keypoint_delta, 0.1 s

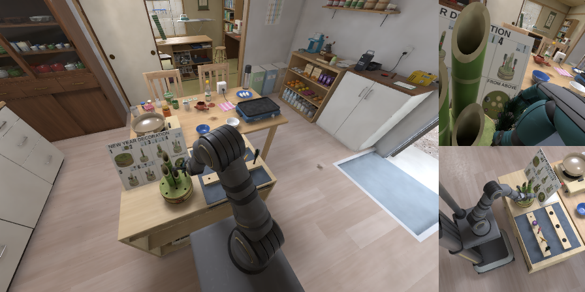R -197 672 460, -44 90 2, -2 -3 100, 31, tips 13 16 105, 18 60 106, 3 60 106. Base. Camera 848, 0 73 68, 100 0 0

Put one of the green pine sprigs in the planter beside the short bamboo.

R500499500500500514500501486t500506499i499496499m500498500 B500500500
